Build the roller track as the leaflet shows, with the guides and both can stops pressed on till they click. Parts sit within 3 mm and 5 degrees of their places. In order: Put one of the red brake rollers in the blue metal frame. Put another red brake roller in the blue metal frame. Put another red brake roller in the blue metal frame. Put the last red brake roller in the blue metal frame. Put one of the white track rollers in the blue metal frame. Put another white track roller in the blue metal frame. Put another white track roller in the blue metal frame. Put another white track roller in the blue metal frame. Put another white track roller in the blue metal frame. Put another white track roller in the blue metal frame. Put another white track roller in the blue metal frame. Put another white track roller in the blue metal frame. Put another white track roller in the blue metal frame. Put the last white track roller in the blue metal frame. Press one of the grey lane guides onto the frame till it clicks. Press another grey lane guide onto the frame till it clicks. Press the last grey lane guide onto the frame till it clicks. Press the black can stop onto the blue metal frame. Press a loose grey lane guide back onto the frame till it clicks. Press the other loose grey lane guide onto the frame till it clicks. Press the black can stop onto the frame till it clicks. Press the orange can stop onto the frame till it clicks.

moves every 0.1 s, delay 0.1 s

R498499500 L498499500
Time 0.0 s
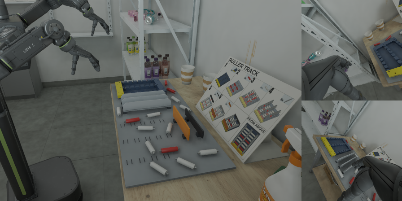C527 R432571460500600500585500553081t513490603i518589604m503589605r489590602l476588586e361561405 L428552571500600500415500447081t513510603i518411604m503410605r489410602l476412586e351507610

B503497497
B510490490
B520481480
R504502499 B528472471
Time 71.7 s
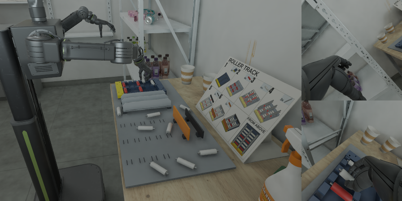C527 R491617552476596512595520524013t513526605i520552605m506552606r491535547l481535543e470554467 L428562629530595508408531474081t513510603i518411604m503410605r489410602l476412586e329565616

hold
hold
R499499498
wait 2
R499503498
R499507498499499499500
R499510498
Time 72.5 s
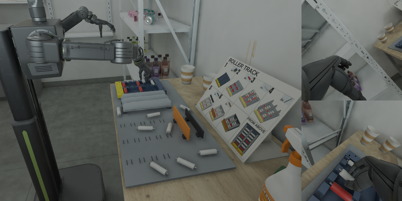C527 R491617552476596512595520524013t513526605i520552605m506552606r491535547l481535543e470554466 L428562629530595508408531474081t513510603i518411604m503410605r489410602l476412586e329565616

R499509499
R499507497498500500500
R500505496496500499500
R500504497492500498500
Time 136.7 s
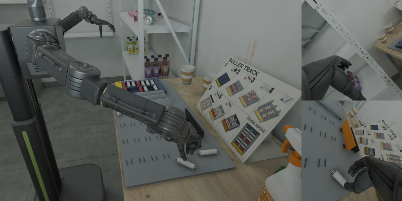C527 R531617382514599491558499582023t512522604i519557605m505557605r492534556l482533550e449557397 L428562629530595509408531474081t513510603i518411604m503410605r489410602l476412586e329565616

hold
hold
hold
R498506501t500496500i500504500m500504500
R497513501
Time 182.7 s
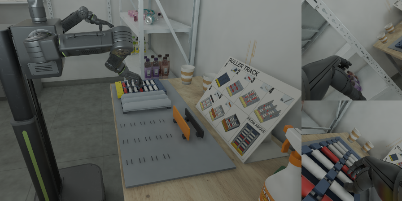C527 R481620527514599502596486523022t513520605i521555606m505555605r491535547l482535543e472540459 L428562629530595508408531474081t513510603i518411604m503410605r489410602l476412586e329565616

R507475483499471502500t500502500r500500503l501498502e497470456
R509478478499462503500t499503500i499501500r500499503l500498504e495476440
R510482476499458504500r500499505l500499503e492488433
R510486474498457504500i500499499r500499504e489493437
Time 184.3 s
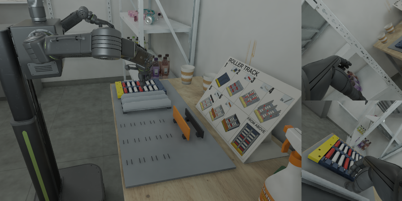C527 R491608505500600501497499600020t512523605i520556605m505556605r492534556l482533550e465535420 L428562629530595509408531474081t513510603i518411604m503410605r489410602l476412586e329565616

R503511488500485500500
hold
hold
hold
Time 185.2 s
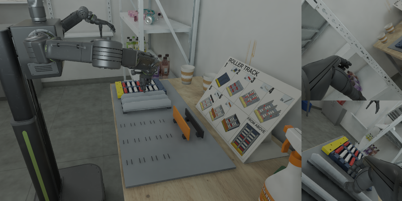C527 R493612501500600501480499598020t512523605i520556605m505556605r492534556l482533550e465543418 L428562629530595509408531474081t513510603i518411604m503410605r489410602l476412586e329565616

R498519498
R498517499
R499512499
R499507499
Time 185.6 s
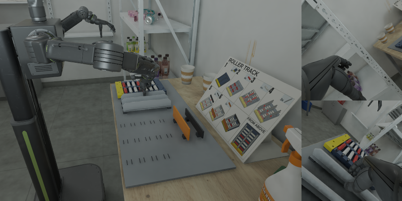C527 R493618501500600501480499598020t512523605i520556605m505556605r492534556l482533550e465545419 L428562629530595509408531474081t513510603i518411604m503410605r489410602l476412586e329565616

hold
hold
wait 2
R499500499t500506500i500496500m500495500
hold
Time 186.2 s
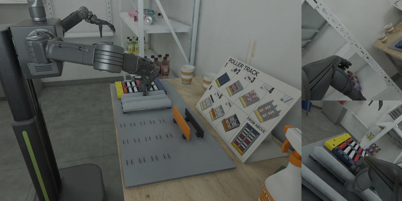C527 R493619501500600501480499598020t512523605i520556605m505556605r492534556l482533550e466546420 L428562629530595509408531474081t513510603i518411604m503410605r489410602l476412586e329565616

Rt500506500i500496500m500495500
R499500499t500505500i500496500m500495500
Rt500505500i500496500m500495500
Rt500505500i500496500m500494500
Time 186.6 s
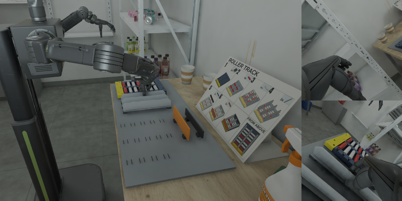C527 R492619501500600501480499598006t513530605i520550605m505549606r492534556l482533550e466546420 L428562629530595509408531474081t513510603i518411604m503410605r489410602l476412586e329565616

Rt500506499i500495500m500494499
Rt500501499i500495500m500499499
hold
Rt502516494i498494497m500492496r500500499
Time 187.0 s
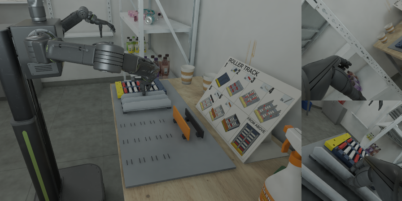C527 R492619501500600501480499598001t512532605i520546606m505546606r492534556l482533550e466546420 L428562629530595509408531474081t513510603i518411604m503410605r489410602l476412586e329565616

Rt504531485i497489494m499485492r500500497l500500498
Rt506539476i496483491m498481489
R500498499m498481488l500500498
R500497499t505535477i496482491r500500498l500500498
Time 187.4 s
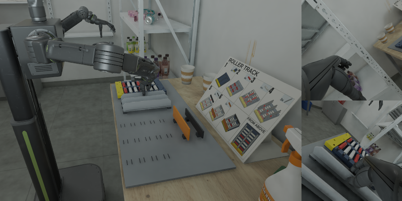C527 R492620501500600501480499598000t513535604i519546605m506546605r492534553l482533548e466546420 L428562629530595509408531474081t513510603i518411604m503410605r489410602l476412586e329565616

R500494499m498480488r500500498
R499492499r500500498l501501498
R499486502
R498480506t506535478r500500498l500500498
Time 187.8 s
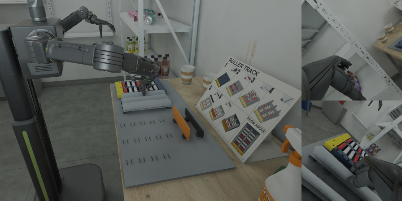C527 R493618501500600501480499598000t512536604i520546605m505546606r492533551l482534546e465546419 L428562629530595509408531474081t513510603i518411604m503410605r489410602l476412586e329565616

R495475519e505485513
R491475537e510482528
R488477554i496482490r500501498l500501499
R486481565499500500500
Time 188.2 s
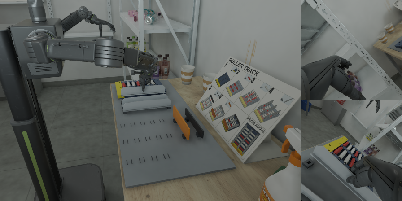C527 R492612506500600501480499598000t513536604i520546605m505546606r492533549l482534544e467542422 L428562629530595509408531474081t513510603i518411604m503410605r489410602l476412586e329565616

R484486571e513490561
R484489573e509491563
R484492573e505494566
R484495573r500501499e501499568
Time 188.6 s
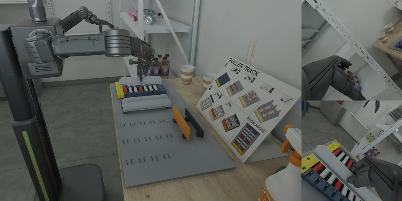C527 R487606531499600499479501598000t513536604i519546605m505545606r492534548l482535543e472537446 L428562629530595509408531474081t513510603i518411604m503410605r489410602l476412586e329565616

R485499570e497504567
R485504566
R488509552
R492514532
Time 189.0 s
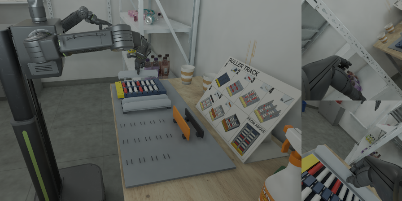C527 R483606554499600499479501598000t513536604i519546605m505545606r492535547l482535543e470539466 L428562629530595509408531474081t513510603i518411604m503410605r489410602l476412586e329565616

R496515514
hold
hold
R499501499
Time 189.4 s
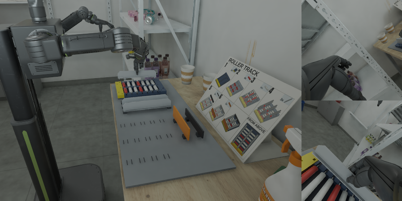C527 R481611560499600500479500598000t513536604i519546605m505545606r492535547l482535543e470543470 L428562629530595509408531474081t513510603i518411604m503410605r489410602l476412586e329565616

hold
hold
hold
hold
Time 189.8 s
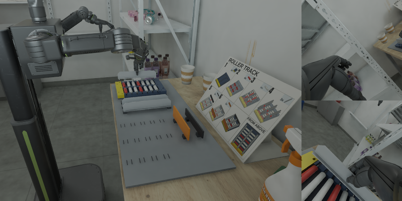C527 R481611560500600500480500598000t513536604i519546605m505545606r492535547l482535543e470543470 L428562629530595508408531474081t513510603i518411604m503410605r489410602l476412586e329565616

R500500498502499500500
R500501498505498500500t505534478r499501500
R500502497506497500500
R499503497506496500500
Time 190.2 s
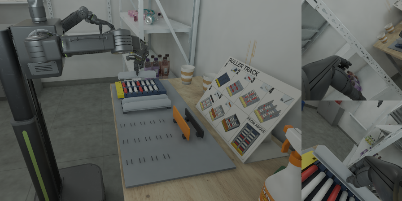C527 R481611560500600502478498598000t513535604i519546605m505545606r491536547l482535543e470544469 L428562629530595508408531474081t513510603i518411604m503410605r489410602l476412586e329565616

R499503498505497500500
R499503499504498500500
hold
hold
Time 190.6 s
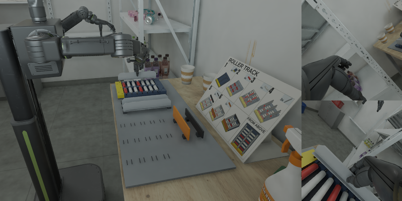C527 R482613560500600508475492597000t513535604i519546605m505545606r491536547l482535543e471547467 L428562629530595509408531474081t513510603i518411604m503410605r489410602l476412586e329565616

hold
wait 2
R499500498
R499502498
R499503498500499499500
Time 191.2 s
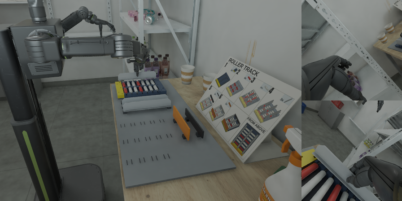C527 R482613560500600508475492596000t513535604i519546605m505545606r491536547l482535543e471548467 L428562629530595508408531474081t513510603i518411604m503410605r489410602l476412586e329565616

R499504498
R499503498t504534478
R499503499
R499503499
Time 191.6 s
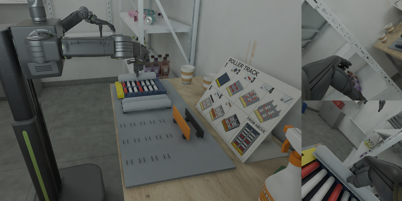C527 R482614560500600508474492596000t512535604i519546605m505545606r491536547l482535543e471549467 L428562629530595508408531474081t513510603i518411604m503410605r489410602l476412586e329565616

R499504499
hold
hold
hold
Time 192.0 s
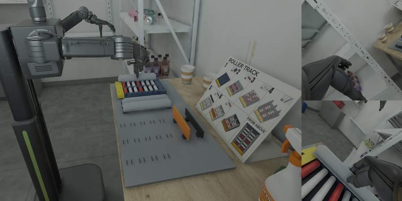C527 R481616560500600508474492596000t512536604i519546605m505545606r491536547l482535543e470550467 L428562629530595509408531474081t513510603i518411604m503410605r489410602l476412586e329565616

hold
R499502498
R499505498
R499507498
R500508498
R500508499
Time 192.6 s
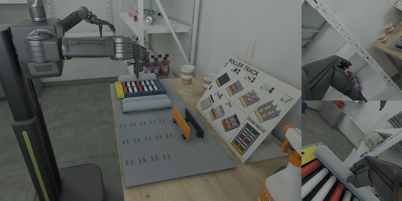C527 R481616560500600508474492596000t512536604i519546605m505545606r491536547l482535543e470550467 L428562629530595509408531474081t513510603i518411604m503410605r489410602l476412586e329565616

R500508499
Rt504533479m498480487
hold
R500505499t506535477i497482491m498481488
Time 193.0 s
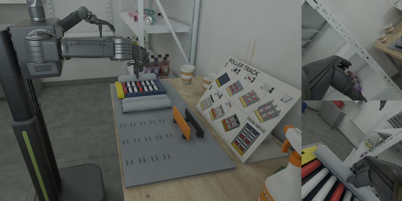C527 R481617560500600509474492596000t512535604i519546605m505545605r491536547l482535543e470551467 L428562629530595509408531474081t513510603i518411604m503410605r489410602l476412586e329565616

R500503498e500499502
Re500499502
hold
hold
hold
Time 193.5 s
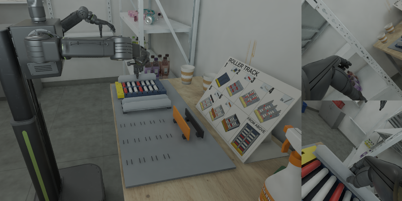C527 R481617560500600508474492596000t513536604i519546605m506545605r491536547l482535543e470550467 L428562629530595509408531474081t513510603i518411604m503410605r489410602l476412586e329565616

R499503499t504533480i497483492m498482489l500500499
Rt503526487i498487495m498486493r500501499
R499502499t502518492i499491497m499490495
R499501498t501514494i499494497m499492496
R499500498500500500500t500511496i498495498m498494497
R499499498t500509497i499496498m499495497
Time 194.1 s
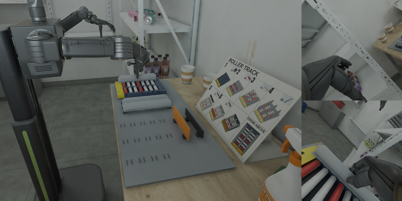C527 R481616560500600508474492596000t513535604i520546605m506546606r491537546l481535542e470550467 L428562629530595508408531474081t513510603i518411604m503410605r489410602l476412586e329565616

R499497498t500507498i499497499m499495498r500499501l501500501
Rt500506498m499496498r500499502l501500502
R500497499t500505498i500498499r500499503l501499502
Rm500496498r500499503l500499502
Rt500504499l500499502
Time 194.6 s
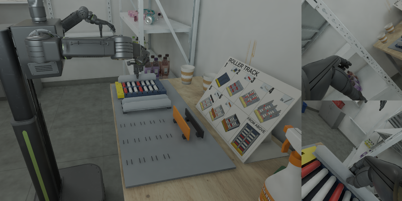C527 R481616560500600508474492596001t513534604i520547605m505546606r491535549l482534544e470550467 L428562629530595508408531474081t513510603i518411604m503410605r489410602l476412586e329565616

Rr500499502l500500502
R499498498t499504499i499498500m499497499
R499498498r500500502l501500502
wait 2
Rt500502499i500499499m500498499
R499498498t501500500i501500500m501500500r500500499l500500499
Rt500499500i500501500m500501500
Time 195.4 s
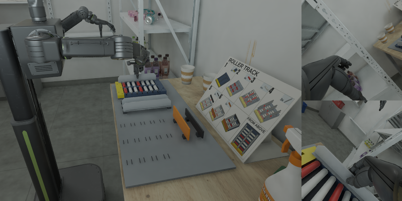C527 R481616560500600508474492596001t513533605i520548606m505547606r492535553l482534548e470549467 L428562629530595508408531474081t513510603i518411604m503410605r489410602l476412586e329565616

R499496498t500498500i500502500m500502500
R499489499t500497500i499502500m499502500
R499479499t500497500i500503500m500503500
R499464497t500492500i500508500m500508499r500500501l500500501e501478495
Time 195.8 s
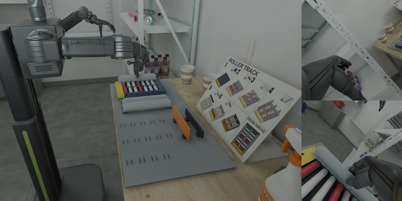C527 R482614560500600508474492596007t513531605i520550606m505549607r492535552l482534547e471548466 L428562629530595509408531474081t513510603i518411604m503410605r489410602l476412586e329565616

R499453491t500491500i500508500m500508499r500500502e501468488
R504453470499501500500i500505500m500506499l500500501
R509461448498501500500r500500502l500500501
R513473429497502501500l500500501e502481438
